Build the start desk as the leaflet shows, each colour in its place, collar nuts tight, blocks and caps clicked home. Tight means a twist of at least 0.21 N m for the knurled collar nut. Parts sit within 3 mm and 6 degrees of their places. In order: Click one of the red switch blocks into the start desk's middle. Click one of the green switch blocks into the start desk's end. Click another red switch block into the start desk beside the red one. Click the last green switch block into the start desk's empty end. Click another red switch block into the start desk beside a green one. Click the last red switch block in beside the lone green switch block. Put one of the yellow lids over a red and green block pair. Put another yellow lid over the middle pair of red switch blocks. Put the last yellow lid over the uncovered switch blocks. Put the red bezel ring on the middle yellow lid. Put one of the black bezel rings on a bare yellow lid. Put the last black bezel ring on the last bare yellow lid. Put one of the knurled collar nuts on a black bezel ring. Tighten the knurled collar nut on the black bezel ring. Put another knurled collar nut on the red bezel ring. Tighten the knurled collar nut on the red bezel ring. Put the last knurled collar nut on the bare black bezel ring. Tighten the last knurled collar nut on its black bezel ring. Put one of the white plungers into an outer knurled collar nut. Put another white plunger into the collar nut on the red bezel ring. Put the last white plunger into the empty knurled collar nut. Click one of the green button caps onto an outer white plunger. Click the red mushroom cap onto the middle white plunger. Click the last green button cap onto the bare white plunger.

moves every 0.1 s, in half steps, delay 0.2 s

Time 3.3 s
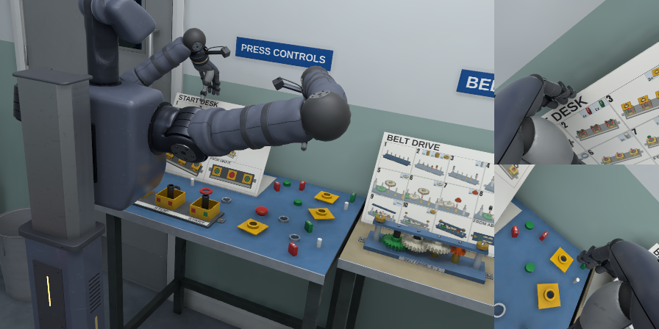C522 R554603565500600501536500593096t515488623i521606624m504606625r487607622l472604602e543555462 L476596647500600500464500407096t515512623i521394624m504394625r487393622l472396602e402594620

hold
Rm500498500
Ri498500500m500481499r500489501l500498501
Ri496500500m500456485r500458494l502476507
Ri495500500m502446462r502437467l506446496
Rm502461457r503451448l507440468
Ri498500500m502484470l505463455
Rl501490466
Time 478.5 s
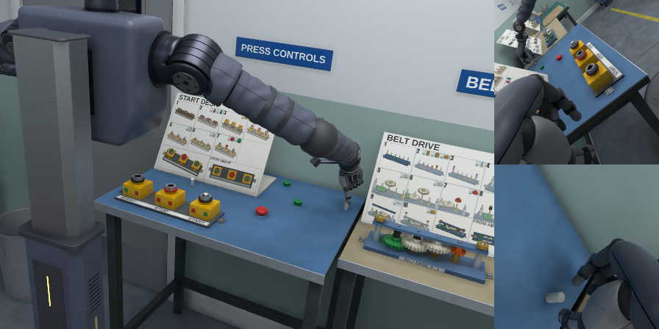C522 R598660596525597496516500599018t515524625i515570625m506543574r490540566l479539560e550582510 L369629632523596486417526549019t515477625i515430625m506457574r490459566l478461559e306567588

R500512500
R498512499
R498510499
R500508500
hold
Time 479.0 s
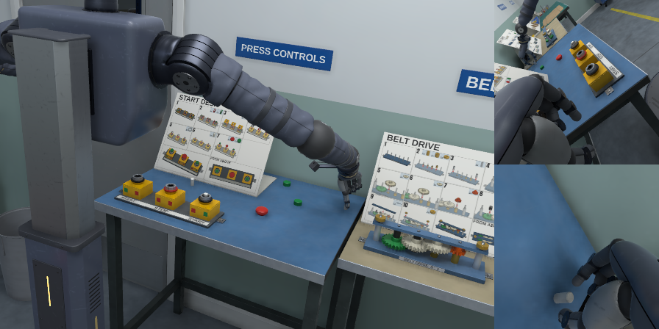C522 R598664596525597496516500599018t515524625i515570625m506543574r490540566l479539560e549584511 L369629632523596486417526549019t515477625i515430625m506457574r490459566l478461559e306567588

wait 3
Rt500506500i500496500
Ri500495500
Rt500506500i500495500
Rt500506500i500495500
Rt500506500i501495500
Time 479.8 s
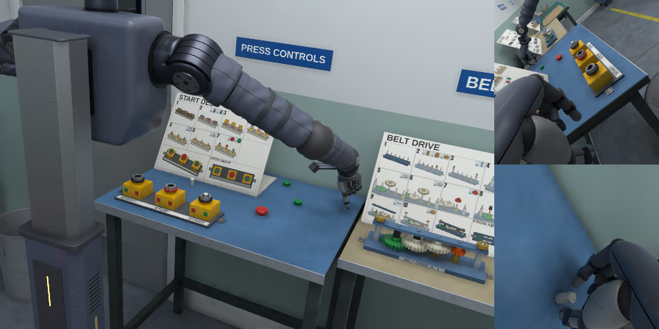C522 R598665597525597496516499599012t515528625i515567625m506543574r490540566l479539560e548585512 L369629632523596486417526549019t515477625i515430625m506457574r490459566l478461559e306567588

Rt500506500i501494500
Rt500506500i501494500
Rt500502500i500498500
Rt501506498i501495498m500500499l500500499
Rt501509497i501493497m500500497r500500497l500500497
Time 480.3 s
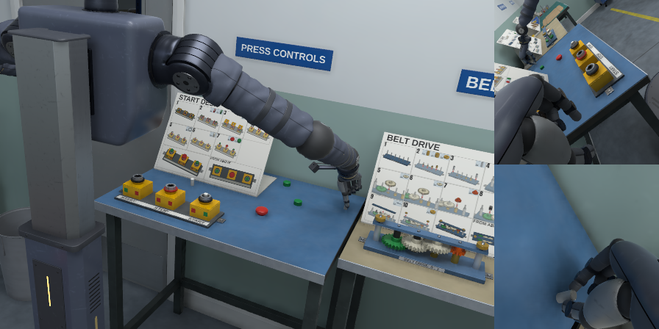C522 R598664596525597496516499599002t515535625i516560626m506544574r490540566l479539560e548584512 L369629632523596486417526549019t515477625i515430625m506457574r490459566l478461559e306567588

hold
Rt501509497i501491498m500500497r500500497l501500497
Rm500500497r500500497l501501498
Rm500500497l500501498
Rm500500497r500500497l500500498
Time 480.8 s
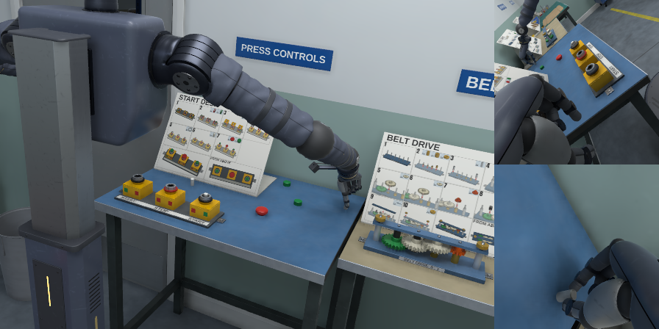C522 R598665596525597496516500599000t515536625i516560626m506544571r490540563l479539556e548585512 L369629632523596486417526549019t515477625i515430625m506457574r490459566l478461559e306567588

Rm500500497l500500498
R500496500
R500492500m500500497r499501498l500501499
R500486500
R498482499
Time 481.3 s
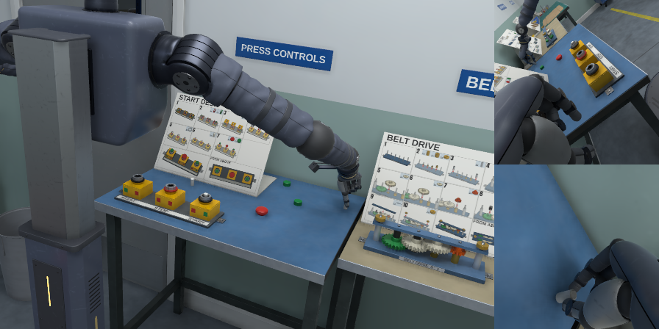C522 R598664597525597496516500599001t515536625i516559626m507544566r490540559l479540553e548584512 L369629632523596486417526549019t515477625i515430625m506457574r490459566l478461559e306567588

R498478499
R501476498
R500484500
Rt500509498r500501499l500500499
R500500500
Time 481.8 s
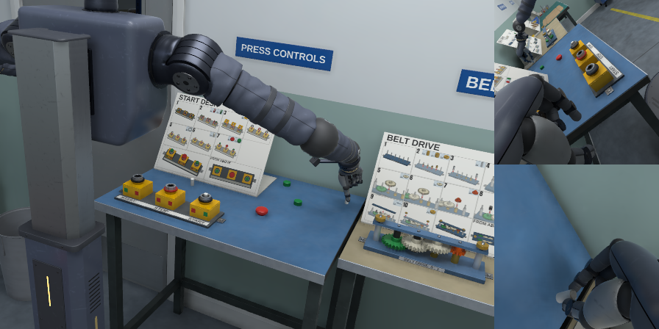C522 R598659596526597497516499599001t515536625i516559626m507544564r490541558l479541553e550582509 L369629632523596486417526549019t515477625i515430625m506457574r490459566l478461559e306567588

hold
R498496499
R485486494
R471472487
R452460479
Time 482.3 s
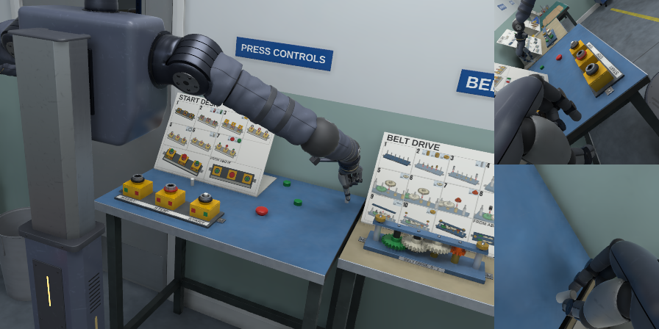C522 R597658596525597497516499599001t515536625i516559626m507544564r490542557l478541552e550581509 L369629632523596486417526549019t515477625i515430625m506457574r490459566l478461559e306567588

R436456475
R422464472
R412474474
R407484475e505474464
R407488475
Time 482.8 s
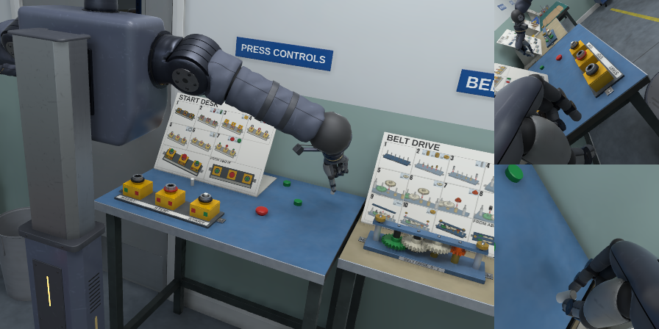C522 R581648590526597497516499599001t515536625i516559626m507544564r490542557l478541552e553574496 L369629632523596486417526549019t515477625i515430625m506457574r490459566l478461559e306567588

R407488475
R406488473
R406490473
R408492474
R409492475
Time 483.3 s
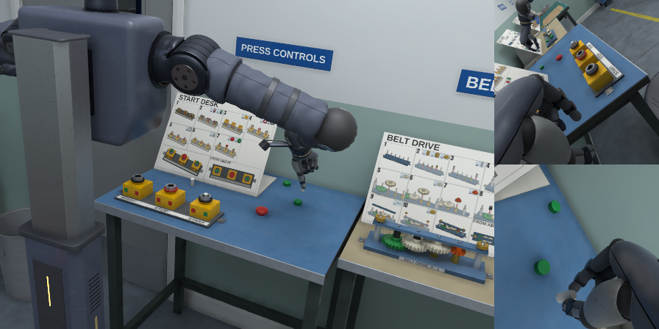C522 R555644583526597497516499599001t515536625i516559626m507544564r490542557l478541552e554569487 L369629632523596486417526549019t515477625i515430625m506457574r490459566l478461559e306567588

R409494475500498500500
R407496478
R406496484500496500500
R403496491502492501500
R399496498504490502500
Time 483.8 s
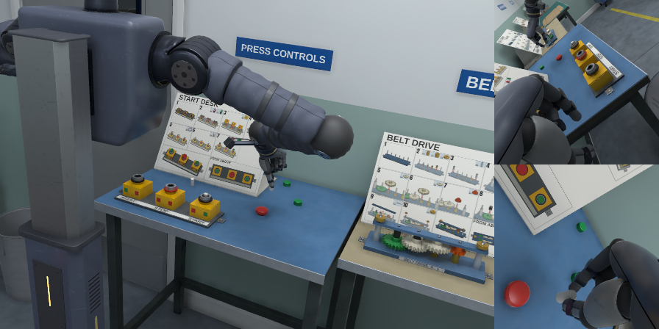C522 R529642576526597498515498599001t515536625i516559626m507544564r490542557l478541552e552573485 L369629632523596486417526549019t515477625i515430625m506457574r490459566l478461559e306567588

R401498504504488500500
R403498507506488501500
R400498506506488501500e463564530
R399498503504488500500
R398498505506488501500
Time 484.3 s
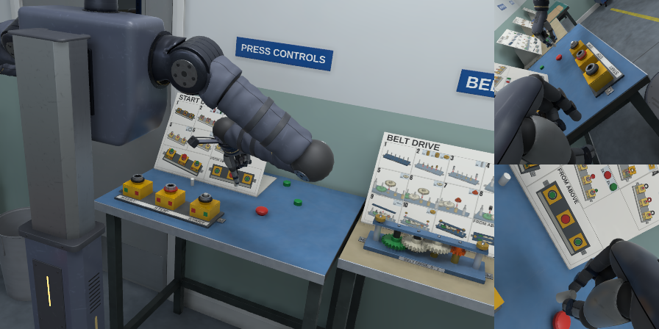C522 R502641577525597505505494600001t515536625i516559626m507544564r490542557l478541552e545589490 L369629632523596486417526549019t515477625i515430625m506457574r490459566l478461559e306567588

R399500507506488501500
R401502507504490500500
R402504505503492499500e432558539
R405504504
R412508503502498501500
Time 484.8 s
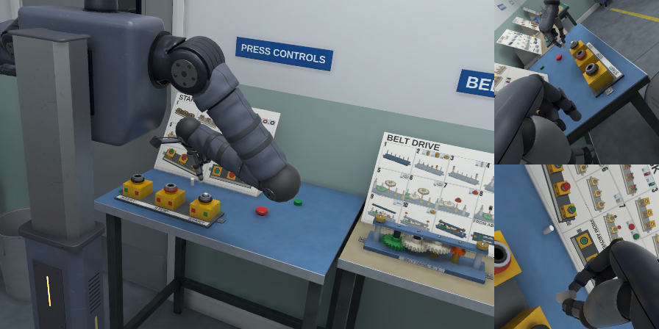C522 R474641578524596512494489599000t515536625i516559626m507544564r490542557l478541552e530608499 L369629632523596486417526549019t515477625i515430625m506457574r490459566l478461559e306567588

R428512503t502509497i501491497
R449514502
R470514500
R488512501
hold
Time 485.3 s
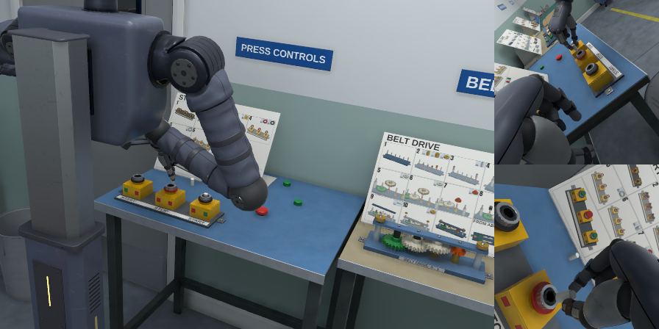C522 R455644579524596513493488599000t516536625i516559626m507544564r490542557l478541552e512619506 L369629632523596486417526549019t515477625i515430625m506457574r490459566l478461559e306567588

R500502500
hold
hold
R501500503496500498500
R501500503494500499500e500500516
R501502503
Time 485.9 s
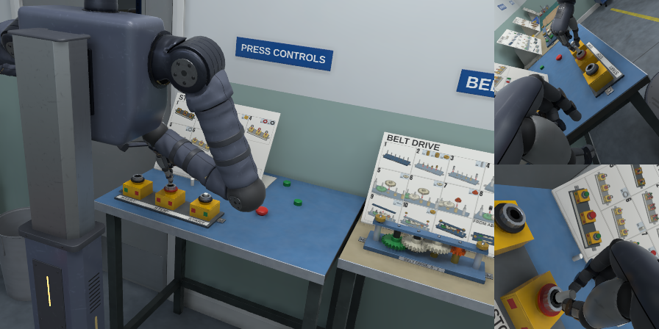C522 R454646579524596513493488599001t516536625i516559626m507544564r490542557l478541552e511619506 L369629632523596486417526549019t515477625i515430625m506457574r490459566l478461559e306567588

R502506501496500500500
R502506501
R500504500
R500504500t500509497
R500506500
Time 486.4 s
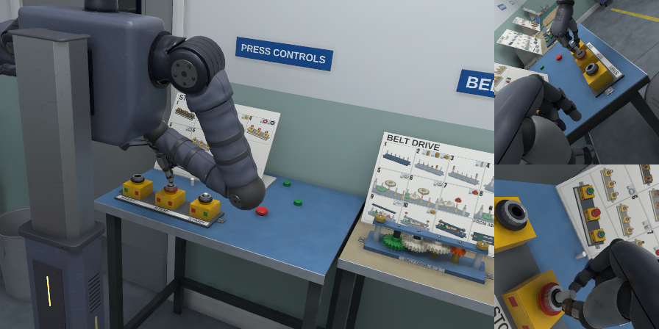C522 R454647580524597509493493599001t516536625i516559626m507544564r490542557l478541552e510620508 L369629632523596486417526549019t515477625i515430625m506457574r490459566l478461559e306567588

R500506500
R498506499
R499506497
R501506498
hold
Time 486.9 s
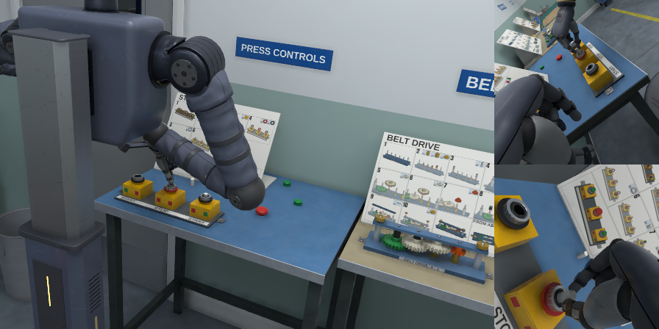C522 R454648580524597509493492599001t515536625i516559626m507544564r490542557l478541552e510620508 L369629632523596486417526549019t515477625i515430625m506457574r490459566l478461559e306567588

hold
hold
Rt500504499i501496499
Rt501500500i500499500
Rt500499500i500501500
Rt500497500i500503500
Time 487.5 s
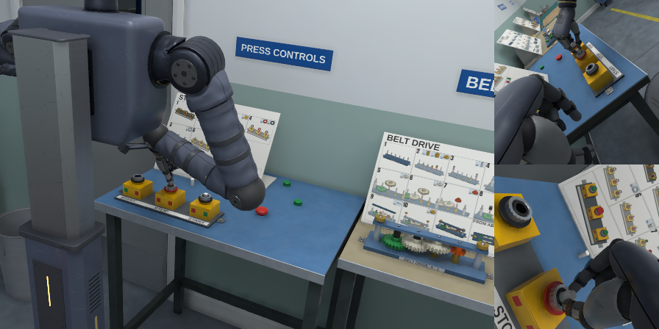C522 R454649580524597509493492599001t515536625i516559626m507544564r490542557l478541552e510620507 L369629632523596486417526549019t515477625i515430625m506457574r490459566l478461559e306567588

Rt500497500i500504500
Rt500492500i499507500m500500502r500500502l500500502
Rt500492499i499507499r500500504l500500503
Rm500499507r500499503l500499503
Rt500498500i500502500r500497504l501497504
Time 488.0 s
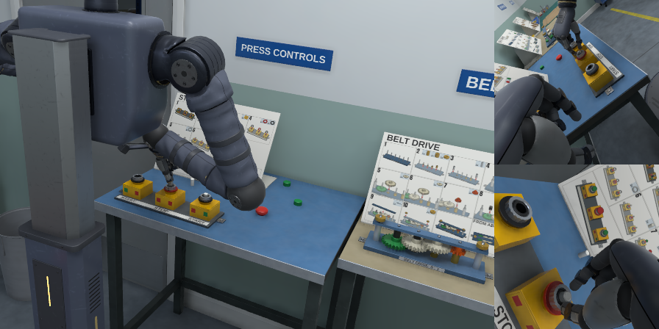C522 R454649580524597509493492599009t515531625i516564626m507544565r490542557l478541552e510620507 L369629632523596486417526549019t515477625i515430625m506457574r490459566l478461559e306567588

Rm500501504r500498504l501498503
Rm500500502l501500504
Rm500500502r500500502l500500502
Rr500500502
Rm499500502r500501501l500500501
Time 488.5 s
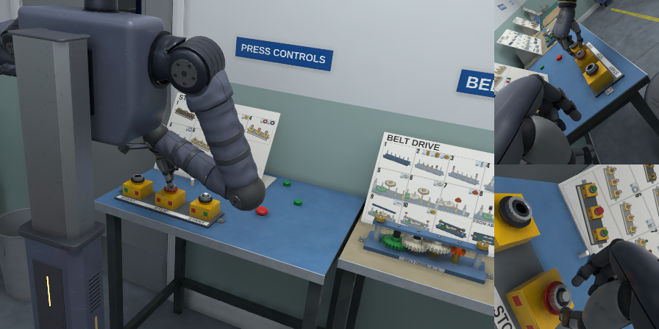C522 R454649580524597509493492599016t515525625i515569626m507544572r490539564l479539558e510620507 L369629632523596486417526549019t515477625i515430625m506457574r490459566l478461559e306567588

Rr500501501
R500496500
R501488503
R504480514498502504500
R510478528496504507500m500501500
R519482549494506511500
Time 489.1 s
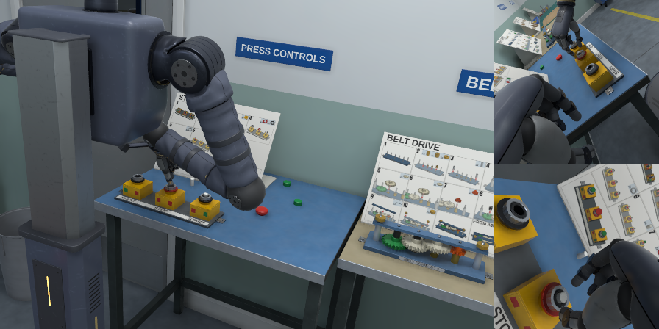C522 R454647580524597509493493599016t515525625i515569626m506543574r490540566l479539560e510620508 L369629632523596486417526549019t515477625i515430625m506457574r490459566l478461559e306567588

R526492570492508514500
R529500581493510517500e505490546
R531504582495512518500
R529510581498512517500
R528518580499510515500
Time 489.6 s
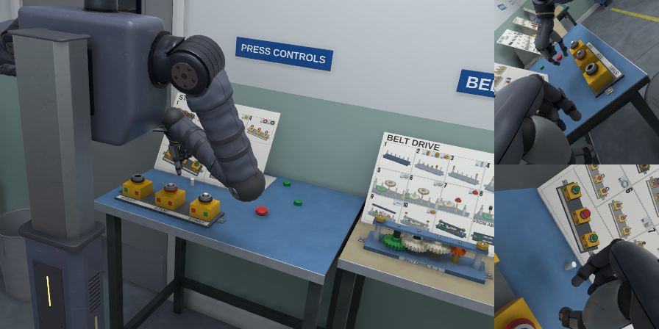C522 R460645597512599502501498600016t515525625i515569626m506544574r490540566l479539560e511618517 L369629632523596486417526549019t515477625i515430625m506457574r490459566l478461559e306567588

R529524574501508512500
R525528563502508508500
R519534546502506505500
R511536531
R507532517
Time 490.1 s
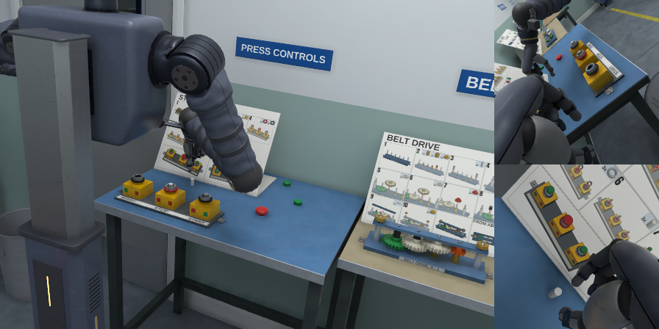C522 R466651617501600500510500600016t515525625i515569626m506544574r490540566l479539560e509617526 L369629632523596486417526549019t515477625i515430625m506457574r490459566l478461559e306567588

R505526507
R501518503
hold
hold
hold
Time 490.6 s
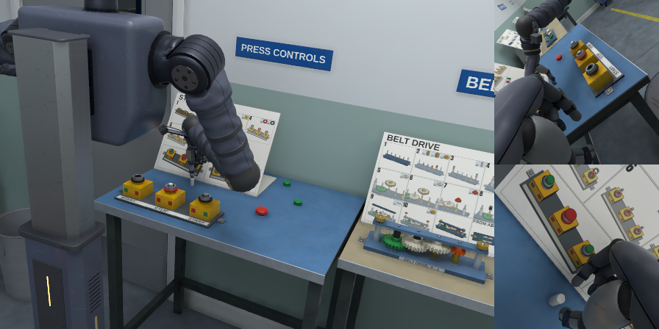C522 R468658621500600500510500599016t515525625i515569626m506544574r490540566l479539560e507617528 L369629632523596486417526549019t515477625i515430625m506457574r490459566l478461559e306567588

R500504500
R502508501
R499512502
R499514502502500501500e502498501
R499514502
R500514500
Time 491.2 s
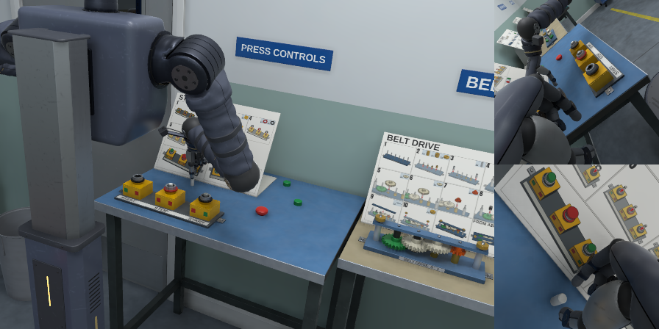C522 R468660621500600500510500599016t515525625i515569626m506544574r490540566l479539560e507617528 L369629632523596486417526549019t515477625i515430625m506457574r490459566l478461559e306567588

R500512500
R500512500
R500510500
R500508500
R500504500
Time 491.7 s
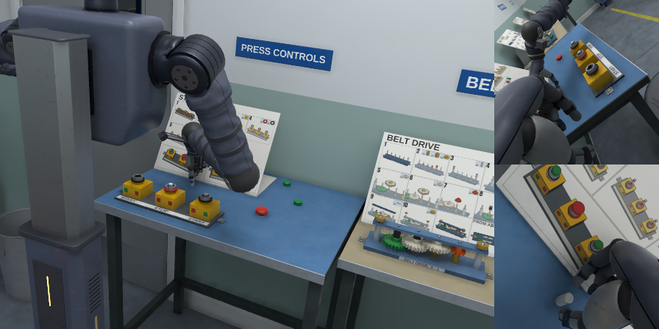C522 R467663621500600501510499599016t515525625i515569626m506544574r490540566l479539560e507617527 L369629632523596486417526549019t515477625i515430625m506457574r490459566l478461559e306567588

hold
hold
Rt500506500i500494500
hold
Rt500506500i500493500
Rt500506500i500493500
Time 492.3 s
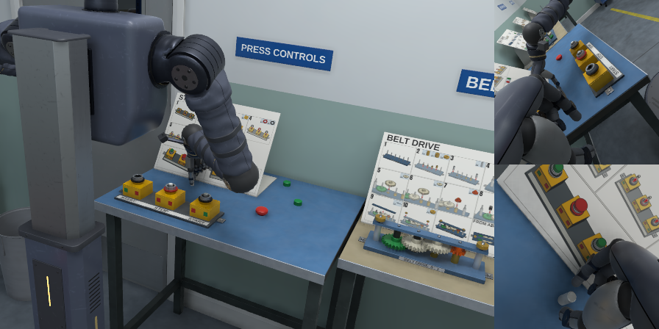C522 R467664621500600501510499599014t515527625i515568626m506544574r490540566l479539560e507617527 L369629632523596486417526549019t515477625i515430625m506457574r490459566l478461559e306567588

Rt500505500i501493500
Rt500505500i501493500
Rt500503499i501496499
Rt501508497i501492497m500500498r500500498l500500498
Rt501509497m500500497r500500497l501500497
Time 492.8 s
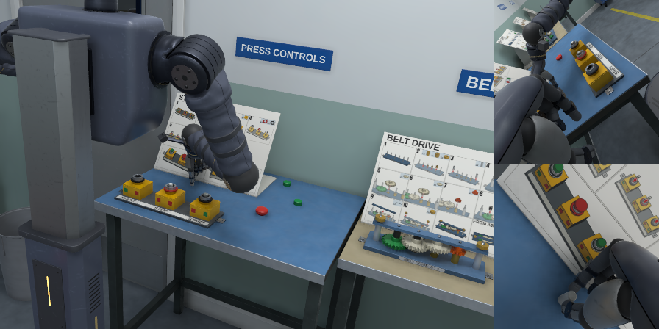C522 R467664621500600501510499599003t515534625i516559627m506544574r490540566l479539560e507617527 L369629632523596486417526549019t515477625i515430625m506457574r490459566l478461559e306567588

Rt501510497i501491497m500500497r500500497
Rm500500497r500500497l501501497
Rm500500497r500500497
Rm500500497r500500497l500500498
R500498500m500500497r500500497l500500498
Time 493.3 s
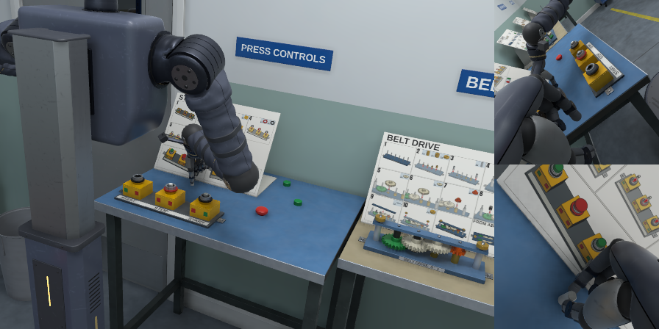C522 R467664621500600501510499599001t515535625i516558626m506544571r490540562l479539556e507617527 L369629632523596486417526549019t515477625i515430625m506457574r490459566l478461559e306567588

R500494500
R502490501m500500497r500501498l500501498
R502484501
R501480498
R501476498r500502499l500501500
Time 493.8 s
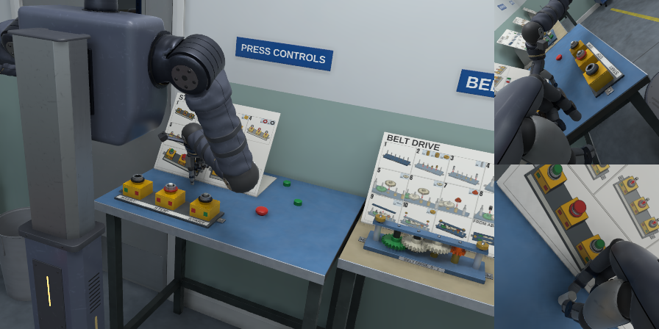C522 R467663621500600501510499599002t515535625i516558626m506544566r490540559l479540553e507617527 L369629632523596486417526549019t515477625i515430625m506457574r490459566l478461559e306567588

R500478500
hold
hold
hold
R494486494
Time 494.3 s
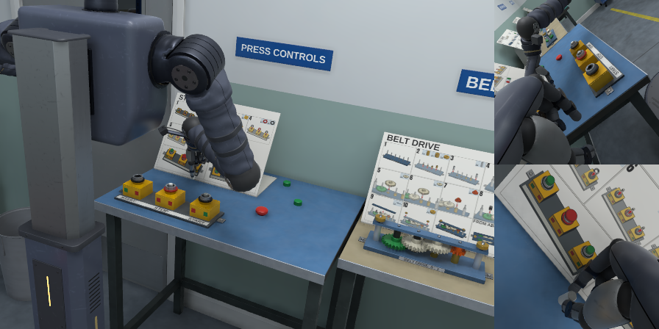C522 R468658621500600501510499599002t515535625i516558626m506544565r490543557l478541552e508617528 L369629632523596486417526549019t515477625i515430625m506457574r490459566l478461559e306567588

R484470487
R470458480
R459452471
R449456464
R438466458e476510503
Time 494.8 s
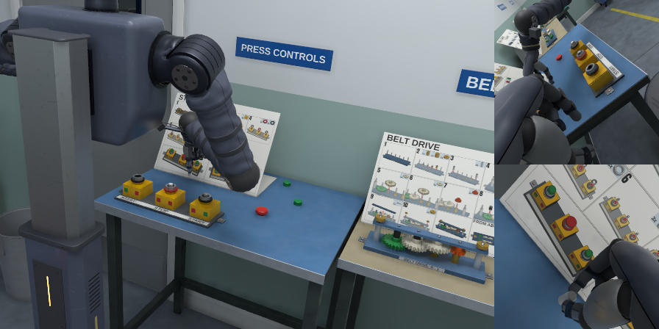C522 R464653619500600501510499599002t515535625i516558626m506544565r490543557l478541552e507617528 L369629632523596486417526549019t515477625i515430625m506457574r490459566l478461559e306567588

R435474456
R434478458500496500500
R437482460500488500500
R442488460500482500500
R445496464502476501500
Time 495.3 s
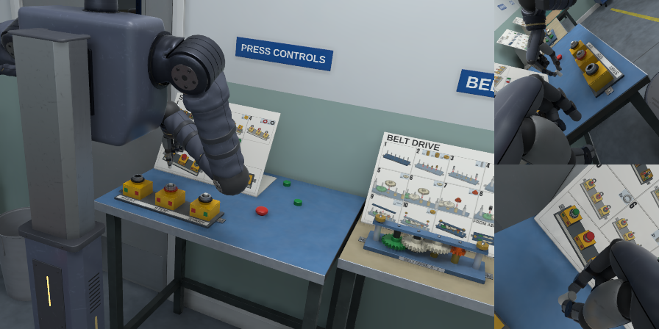C522 R448643608500600501509499600002t515535625i516558626m506544565r490543557l478541552e500620527 L369629632523596486417526549019t515477625i515430625m506457574r490459566l478461559e306567588

R447500467504470502500
R452502470504470500500
R457504470504474500500
R463506476504480502500
R471510482502488501500
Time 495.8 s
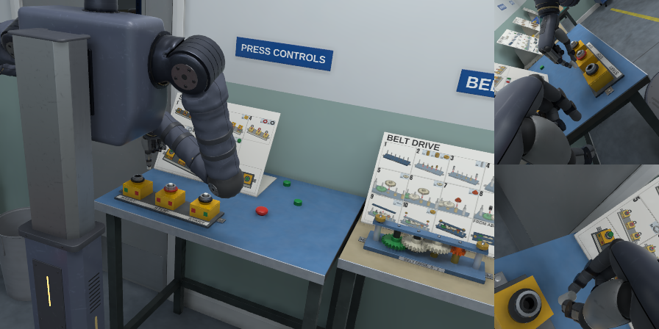C522 R433642598499600504486496599002t515535625i516558626m506544565r490543557l478541552e497621526 L369629632523596486417526549019t515477625i515430625m506457574r490459566l478461559e306567588

R483512489e501500498
R492510494499498502500
R499506497
hold
R500500500
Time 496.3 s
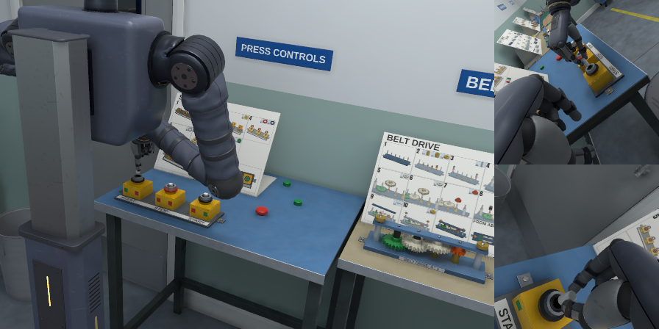C522 R426644594498600506476494597002t515535625i516558626m506544565r490543557l478541552e497621525 L369629632523596486417526549019t515477625i515430625m506457574r490459566l478461559e306567588

R500500500
hold
R501502498
R501504498502500501500
R501506498
R501506498
R500506500
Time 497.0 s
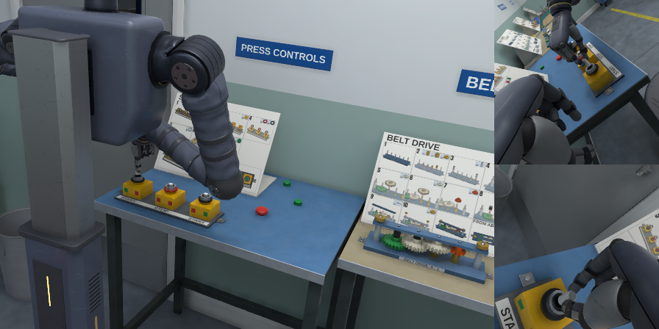C522 R426645593498600506476494597002t515535625i516558626m506544565r490543557l478541552e497622524 L369629632523596486417526549019t515477625i515430625m506457574r490459566l478461559e306567588

R500506500
R501506498
R501506498
R500506500
R500510500
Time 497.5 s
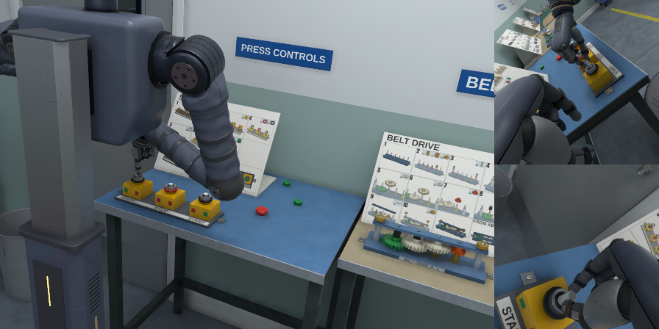C522 R426647593497600506476494597002t515535625i516558626m506544565r490543557l478541552e498622523 L369629632523596486417526549019t515477625i515430625m506457574r490459566l478461559e306567588

R500508500
R498506499
hold
hold
hold
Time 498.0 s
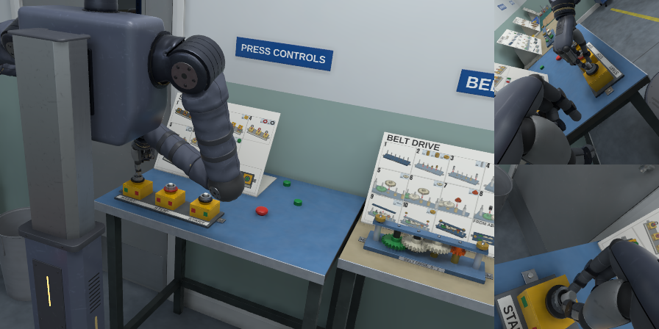C522 R426649593498600506476494597002t515535625i516558626m506544565r490543557l478541552e498622522 L369629632523596486417526549019t515477625i515430625m506457574r490459566l478461559e306567588

Rt501505499i501495499
Rt501500500i500499500
Rt500498500i500501500
Rt500497500i500503500
Rt500497500i500504500
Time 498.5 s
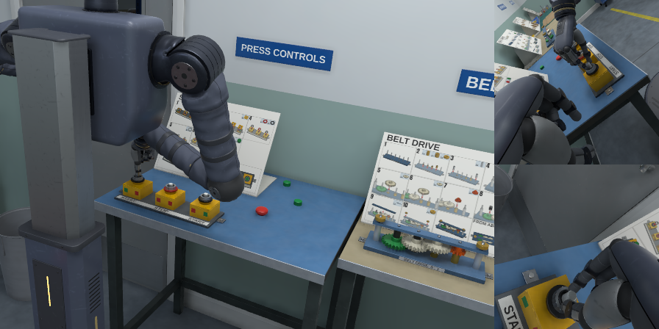C522 R426649593497600506476494597002t515534625i516559626m506544565r490543557l478541552e498622522 L369629632523596486417526549019t515477625i515430625m506457574r490459566l478461559e306567588

Rt500493499i499508499m500500502r500500502l500500502
Ri499508499r500498504
Rt500496500m500498505r500500504l501497503
Rm500498505r500498506l501498503
Rm500499504l500500503
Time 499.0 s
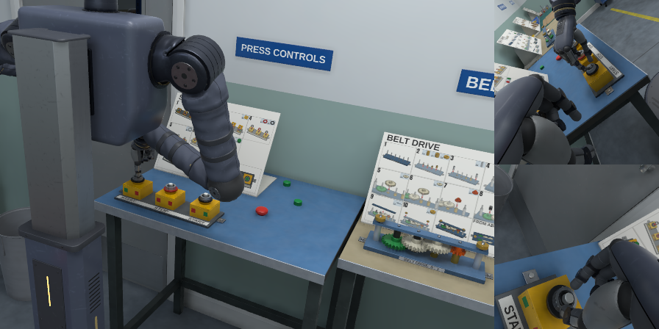C522 R426649593497600506476494597013t515527624i515566625m506544567r490542559l478541554e498622522 L369629632523596486417526549019t515477625i515430625m506457574r490459566l478461559e306567588

Rm500500502l500500503
Ri500499500m500500502
Rr500500501
Rm500501502l500500501
hold
R502496501t500493500i500507500
